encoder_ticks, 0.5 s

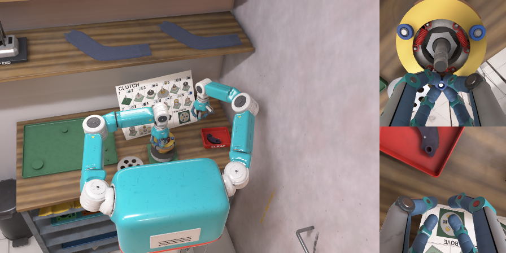R joints 106 47 -119 69 126 -66 -41, 576 -269 128, 0 1 -100, 34 94 1, 24, tips 0 -19 123, 19 0 123, 0 19 123, -19 0 123. L joints 92 20 -70 90 -89 93 6, 400 -25 158, -1 0 -100, 14 -99 0, 10, tips 0 10 122, 13 0 122, 0 -13 122, -10 0 122. Torso joints 411. Base. Camera -672 176 1555, 63 -20 -75, -21 -97 9
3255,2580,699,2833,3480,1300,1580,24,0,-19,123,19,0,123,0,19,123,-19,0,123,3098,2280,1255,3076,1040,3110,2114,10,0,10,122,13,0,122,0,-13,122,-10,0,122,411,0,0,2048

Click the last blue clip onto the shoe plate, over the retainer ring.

3254,2579,699,2831,3480,1299,1578,25,0,-18,123,18,0,123,0,19,123,-19,0,123,3091,2278,1249,3076,1032,3104,2114,0,1,-2,115,-10,-3,107,4,10,106,7,-3,111,411,0,0,2048
